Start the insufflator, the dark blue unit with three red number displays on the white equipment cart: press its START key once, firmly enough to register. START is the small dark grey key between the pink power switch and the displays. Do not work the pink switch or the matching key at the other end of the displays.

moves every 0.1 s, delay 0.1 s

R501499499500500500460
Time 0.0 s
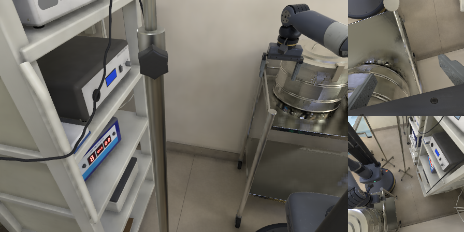C538 R599613455500600501403500523110e625553375

R494500496502498501460
R483500491504495502460
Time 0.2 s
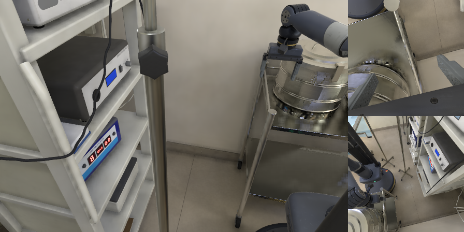C538 R598613455500600502403499522097e625552374

R471501484507493502460
R462503479509490503460
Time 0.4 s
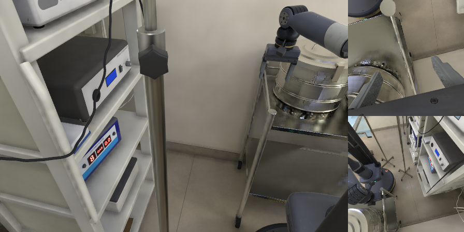C538 R592613452498600506402497517079e624551370

R457504476510488505460
R455506475510488506460
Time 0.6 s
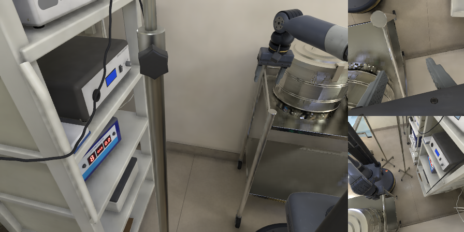C538 R583614447494599513401493508061e623549364

R454508473510488506460
R454509473510488507460
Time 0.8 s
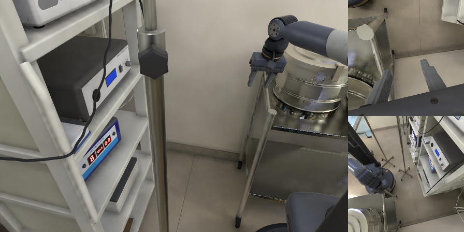C538 R572616441488597520401489498043e623547359

R456510473510488507460
R456511472509488507466
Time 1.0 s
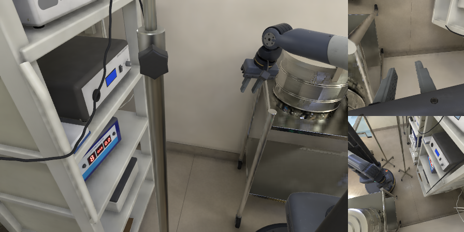C538 R563619435482595526402484488025e623546355

R456512472509488508500
R456513472509488509500
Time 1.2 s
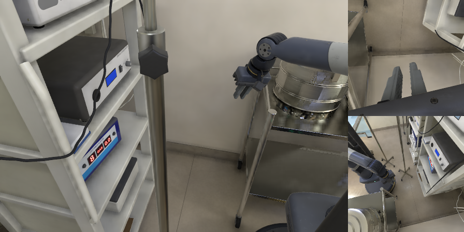C538 R553621429474592530404480478007e623546352

R457513472508488509500
R456514472507488509500
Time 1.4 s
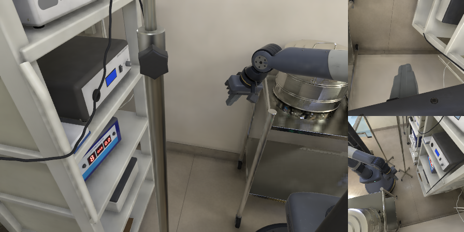C538 R543624423465588533408476468000e622545350

R457515473507489509500
R456516473507489510500
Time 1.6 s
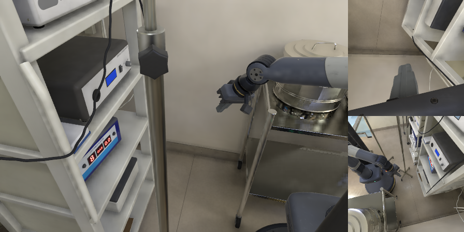C538 R534628417457584534413472459000e620546350

R456516473507489511500
R456517472506490511500
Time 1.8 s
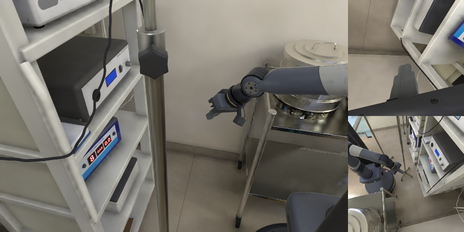C538 R524631411448578535419468451000e617547350

R456517472506490511500
R457517473506490510500
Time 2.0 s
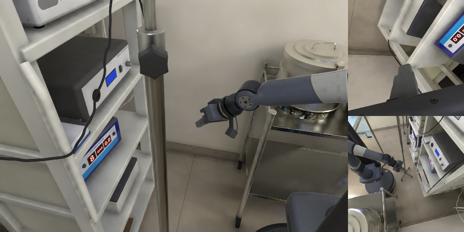C538 R514635405440572534425464444000e612548350

R456517473505491511500
R455517474505492511500
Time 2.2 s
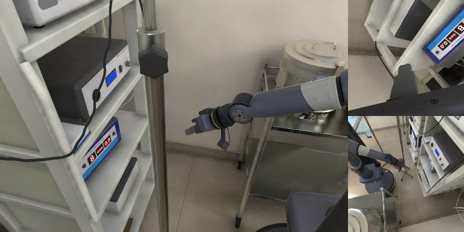C538 R505639399432566532432461437000e606550351

R455518475505492511500
R455517475504492511500
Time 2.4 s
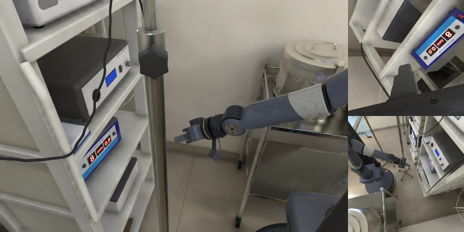C538 R495642394425559530440459432000e599553352

R454517476504493512500
R454517477504494512500
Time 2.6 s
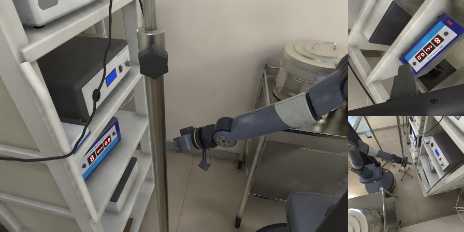C538 R485646388419552528447456428000e590558353

R454518479504494512500
R453517481503494512500
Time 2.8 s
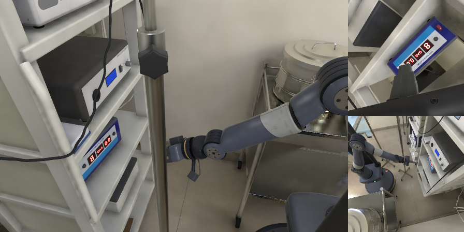C538 R475650384414544525454454424000e582563353

R452517483503495511500
R451516484503496512500
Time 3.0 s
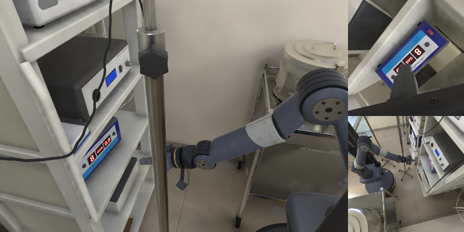C538 R465653379410536523461452421000e574571352

R453514488503496512500
R455512492502497511500
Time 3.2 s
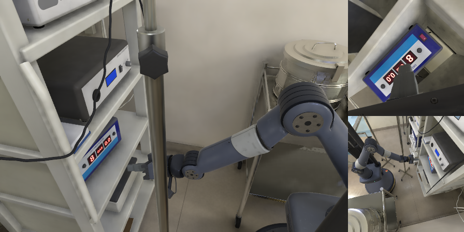C538 R454657376406528521468451419000e566579352

R462509496502498509500
R470507498501499507500
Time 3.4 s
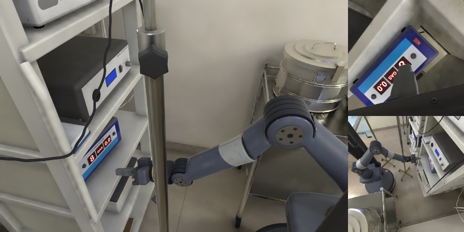C538 R445659375404521520472450418000e561587352

R482504501501499504500
R493501502
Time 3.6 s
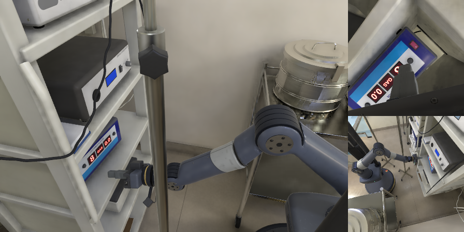C538 R441660375403518519474449418000e558591352

R499499502500500501500
R501499501
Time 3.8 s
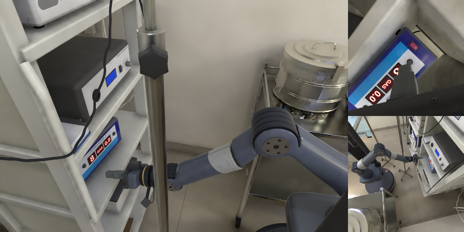C538 R440660375403517519475449418000e558592352

hold
hold
